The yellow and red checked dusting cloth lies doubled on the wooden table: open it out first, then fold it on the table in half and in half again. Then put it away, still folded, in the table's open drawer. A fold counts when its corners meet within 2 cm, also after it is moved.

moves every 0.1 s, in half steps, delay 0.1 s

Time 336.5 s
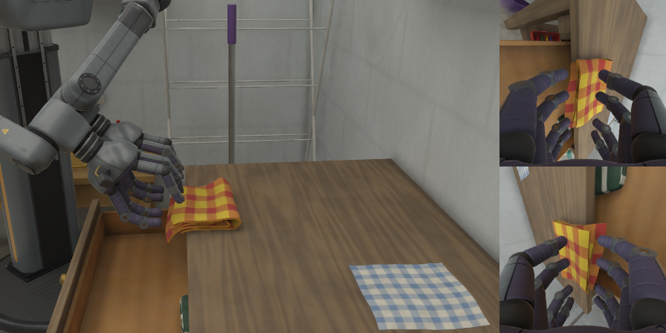C522 R457626494574567509433574493050t522465676i522535676m478535676r478465676e311548512 L454626524574567509567426508051t522535676i522465676m478465676r478535676e434527604

hold
L498500501
L498500501
hold
hold
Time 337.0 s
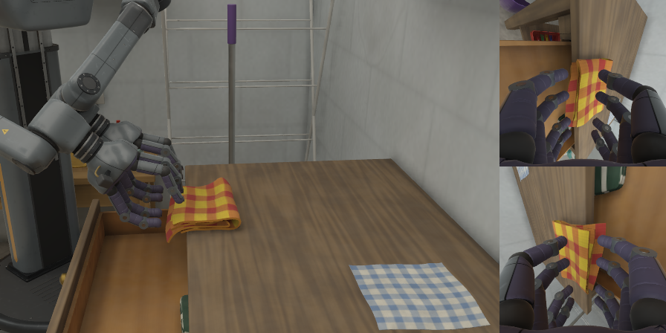C522 R457626494574567509433574493050t522465676i522535676m478535676r478465676e311548512 L453626524574567509567426508051t522535676i522465676m478465676r478535676e434527604

hold
R506508501 L507500496
R514516503 L515504493
R518522502 L520508494
R518520502 L524512496
R518518502 L521514499
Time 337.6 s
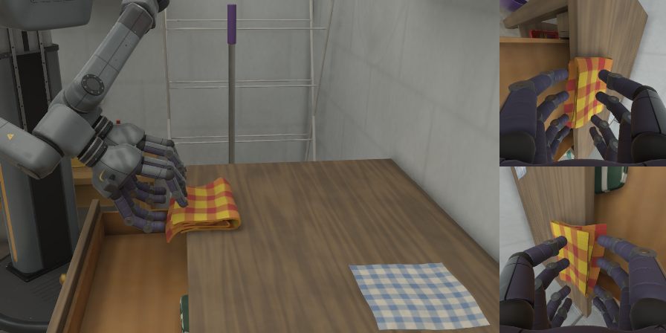C522 R460629494574567509433574493050t522465676i522535676m478535676r478465676e314550512 L456627522574567509567426508051t522535676i522465676m478465676r478535676e433528604

R517516504 L517514501
R514512503 L516514502
R513510501 L514514503
R513506501 L514510503
R513500501 L514506503
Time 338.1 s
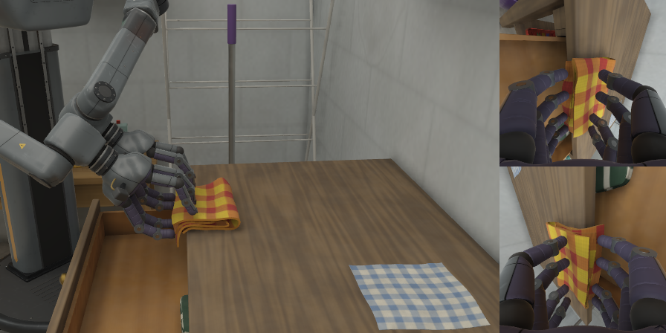C522 R464633495574567509433574493050t522465676i522535676m478535676r478465676e319553514 L461631522574567509567426508051t522535676i522465676m478465676r478535676e432530605

R516494502 L513500501
R514488503 L513496501
R511484502 L513492501
R508484502 L508490502
R506490501 L506492501
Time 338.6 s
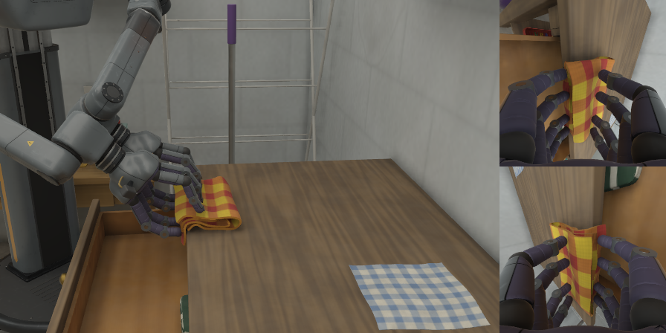C522 R467632495574567509433574493051t522465676i522535676m478535676r478465676e322553514 L464631523574567509567426508051t522535676i522465676m478465676r478535676e434530605

hold
R500500500
hold
hold
Li500501499
hold
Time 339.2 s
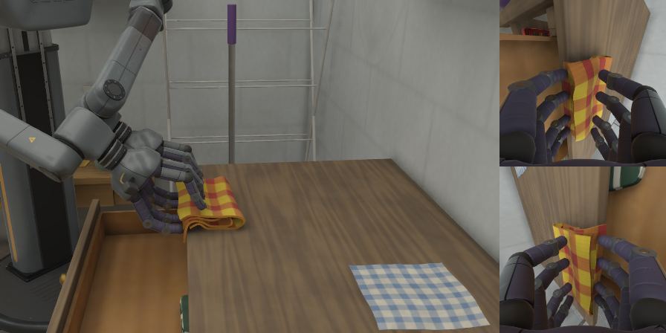C522 R468630495574567509433574493051t522465676i522535676m478535676r478465676e322552513 L465630523574567509567426508051t522535676i522465676m478465676r478535676e435529606

L501502502
hold
Li500500501
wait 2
L498494501
L496488500i500499500
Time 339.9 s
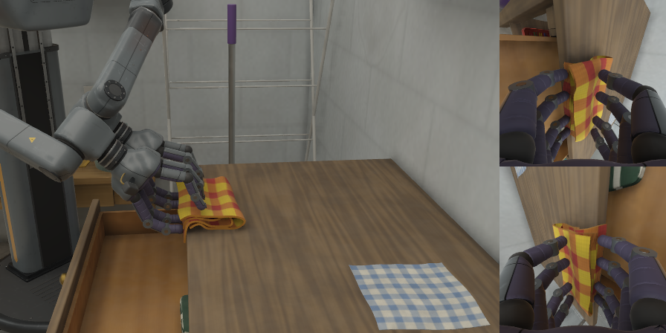C522 R468630495574567509433574493051t522465676i522535676m478535676r478465676e322552513 L465630523574567509567426508051t522535676i522465676m478465676r478535676e435530606

L497484499
L497484499
L500484500
L506484501i500501500
L510484501
